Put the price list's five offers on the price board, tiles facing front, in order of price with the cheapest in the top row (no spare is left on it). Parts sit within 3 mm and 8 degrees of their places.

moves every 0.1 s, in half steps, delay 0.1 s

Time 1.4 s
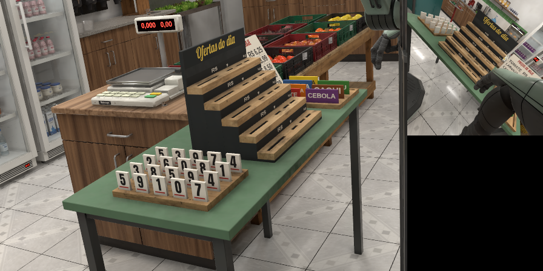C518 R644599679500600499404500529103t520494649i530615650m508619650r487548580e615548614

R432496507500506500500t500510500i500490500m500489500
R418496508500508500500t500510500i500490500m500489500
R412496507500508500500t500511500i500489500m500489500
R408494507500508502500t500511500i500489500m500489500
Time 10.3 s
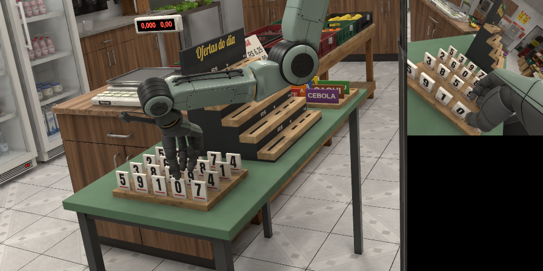C518 R467626568496600501546501589030t520532649i530580650m508581649r487548580e539561562

R489510507500510496500
R494504505
R498500502500502500500
hold
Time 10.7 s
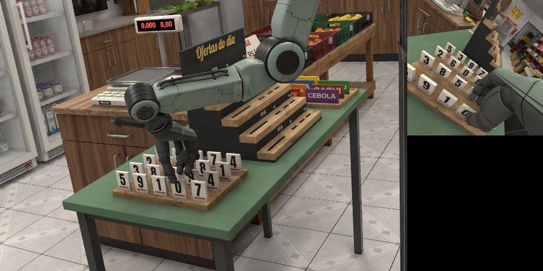C518 R465628569499600501551500586030t520532649i530580650m508581649r487548580e535560561

hold
hold
R502502500
R502504500
R502506498498500498500
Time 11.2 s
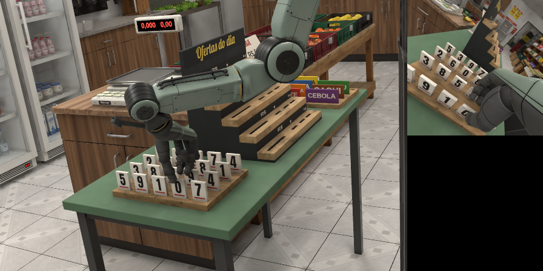C518 R465628569499600501551500586030t520532649i530580650m508581649r487548580e535560561

R500510498
R498512500
R498514500
R500510498
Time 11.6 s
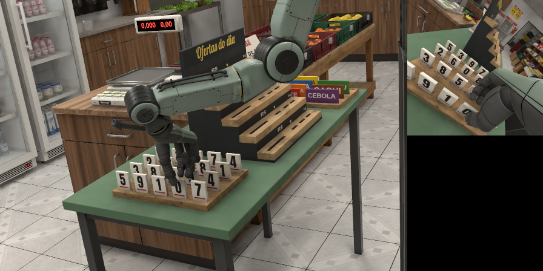C518 R465630569500600500552500586030t520532649i530580650m508581649r487548580e534560561

R502508498
R502504500
hold
hold
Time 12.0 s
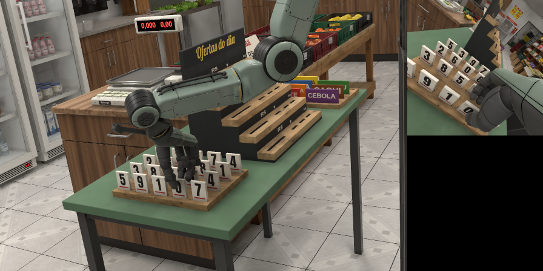C518 R465632569500600500551501586030t520532649i530580650m508581649r487548580e534559561

Rt500504500i500498501m500497501
Rt500506500i500496501m500496501
Ri500495500m500495500
Rt500505500i500493500m500494500
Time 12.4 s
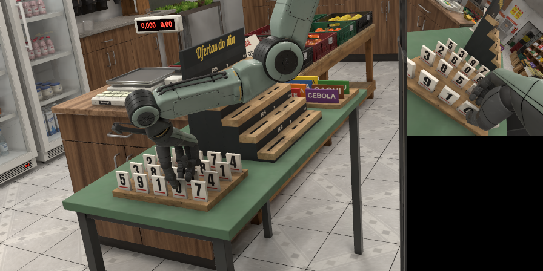C518 R465632569500600500551501586021t520537649i531577651m508577650r487548580e534560561

Rt500505500i500493500m500494500
Rt500505500i500494500m500495500
Rt500505500i500493500m500494500
Rt500505500i500493500m500494500
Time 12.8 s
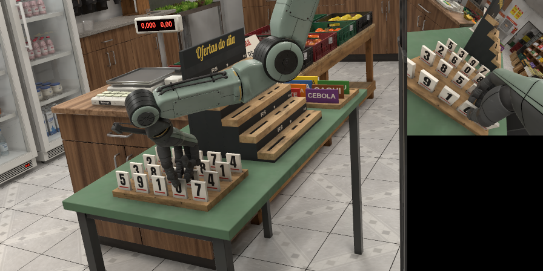C518 R465632569500600500551501586008t520542649i531569651m508570650r487548580e534560561

Rt500505500i500493500m500494500
Rt500502499i500497499m500499499
Rt500508497i499496498m500498498r500500498
Rt501513495i498494497m500496497r500500496
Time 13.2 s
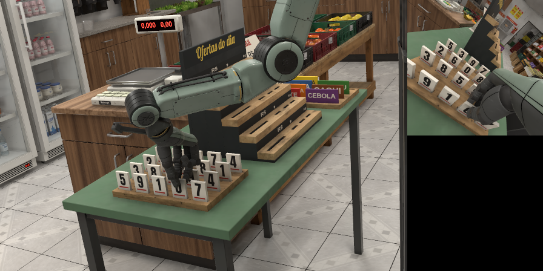C518 R465632569500600500551501586005t520543649i531566651m508567650r487548580e534560561

Rt501515495i498493497m500494497
Ri498492497r500500496
R500500500t501513496r500500497
Rr500500497
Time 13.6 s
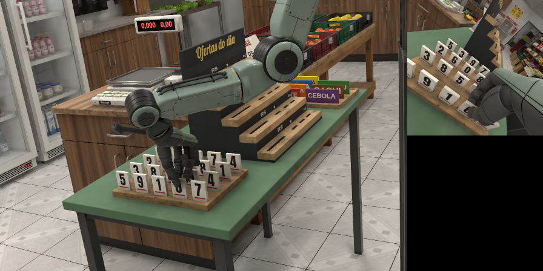C518 R465632569500600500552500586003t520544649i531566651m508567650r487549574e534560561

Rr500500497
hold
Rr500501497
R500496500
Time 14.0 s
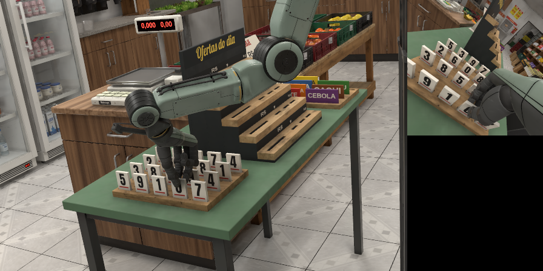C518 R465632569500600500552500586003t520544649i531566651m508567650r487549571e534559561

R500490500t502513496r500501497
R500486500
R500486500r500501498
R498486500500498500500
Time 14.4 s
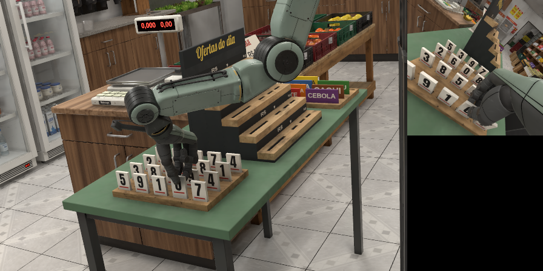C518 R465629569499600500552501586003t520544649i531566651m508567650r487550568e535560561

R498488500500494500500r499502499
R500490500500490500500
R502488502500486500500
R503484506500484500500
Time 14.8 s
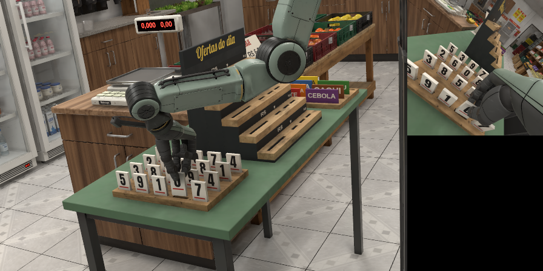C518 R465626569500600499545501589003t520544649i531566651m508567650r486552567e537561562

R503482510500480502500
R504476516498476502500
R506470521498472502500
R511462531498470504500
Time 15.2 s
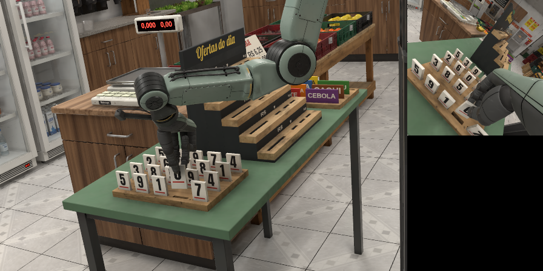C518 R466621572499600498528502596003t520544649i531566651m508567650r486552567e544563564

R516456541498468504500
R521450548496468502500
R526448558496470502500
R535452565496474502500
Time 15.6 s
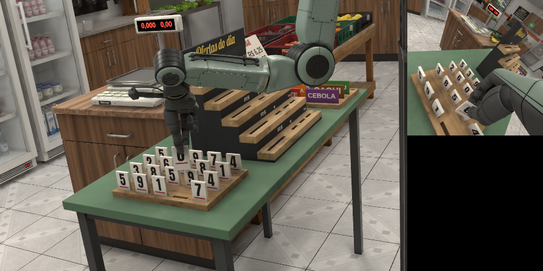C518 R470610583497600494505506600003t520544649i531566651m508567650r486552567e557566569

R541458570498478500500
R548464574498484498500
R552472573500488498500
R553478571500492498500
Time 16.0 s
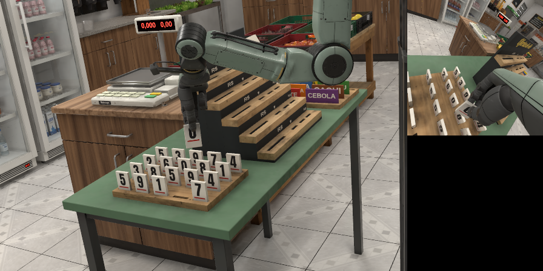C518 R480602598499600491491508599003t520544649i531566651m508567650r486552567e569568571

R555482571500494498500
R557488571502496498500
R557490571502496498500
R555492571502496496500
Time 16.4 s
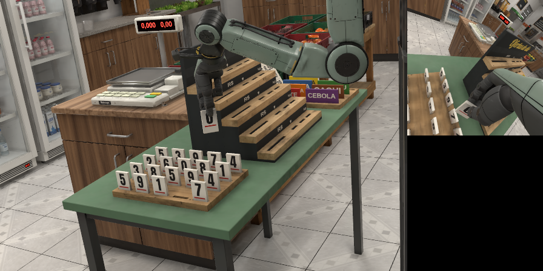C518 R493599614500600491486509599003t520544649i531566651m508567650r486552567e579568570

R555492569502496496500
R555492569502494498500
R557490571504492498500
R559492570504490498500
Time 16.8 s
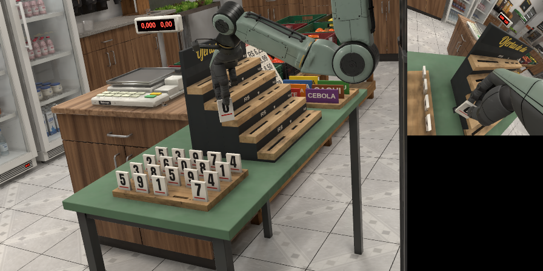C518 R505597630503600491481509598003t520544649i531566651m508567650r486552567e583567566

R557496569502488500500
R555498567502488500500
R555502565502486498500
R555506563502486498500
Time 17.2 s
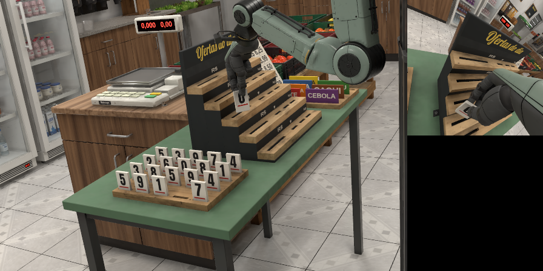C518 R516596643504600491473509596003t520544649i531566651m508567650r486552567e582567563

R554506561502484500500
R556506561502484502500
R562510560502482502500
R566516556504482500500
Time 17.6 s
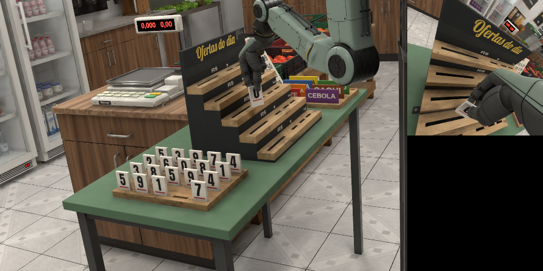C518 R530598658504600492459509591003t520544649i531566651m508567650r486552567e577567563

R568520555504480500500
R570524555504480500500
R570526557504480502500
R568528557502478502500
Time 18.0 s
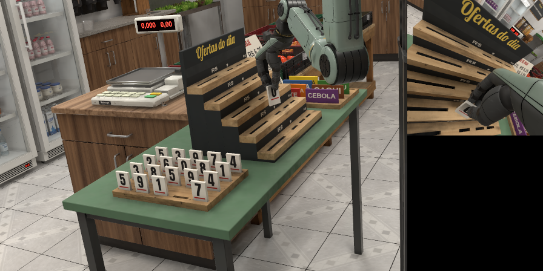C518 R544602669504600495447507585003t520544649i531566651m508567650r486552567e574568566

R566528558502478502500
R564530556504478502500
R562530558504478502500
R561528562502478502500t503513496m499495498
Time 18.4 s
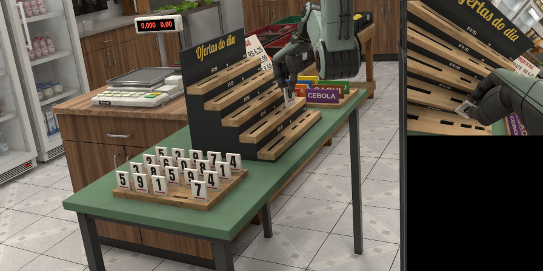C518 R558609682502600497433504574003t520544649i531566651m508567650r486552567e574568577

R556526561502478502500
R552528557502480502500
R543530548502482502500
R534528541502484502500
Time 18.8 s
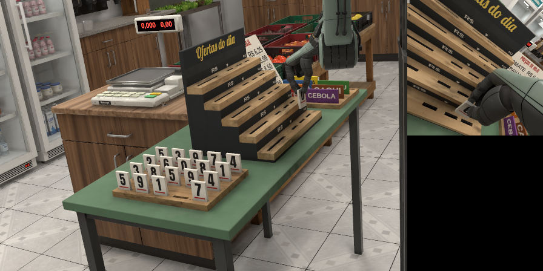C518 R571616696500600499421501561003t520544649i531566651m508567650r486552567e579564597

R525526532502486500500
R518526522500488500500
R511522513500490500500
R507516507502492500500
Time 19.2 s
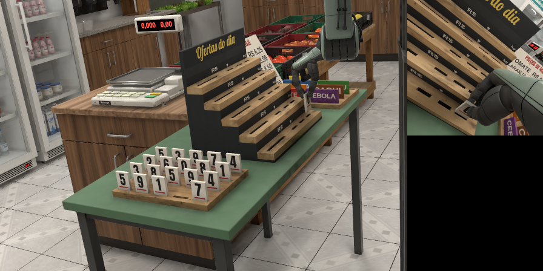C518 R575622701500600499415500553003t520544649i531566651m508567650r486552567e582561606

R502508504
R500502500
hold
hold
